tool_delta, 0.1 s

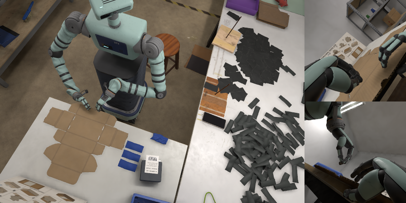R -311 1241 496, 61 31 -73, 19 -95 -24, 28, tips 12 19 105, 18 59 105, 4 60 105. L -233 1195 475, -30 86 -42, 49 51 71, 0, tips 11 -44 100, 18 -41 102, 3 -44 103. Base. Camera 1992, 9 91 41, 100 -10 0

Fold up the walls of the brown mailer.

R500500500500500500489t501506500i500495500m500495500 L500500500500500500507t501515505i500493502m500495502 B500500500
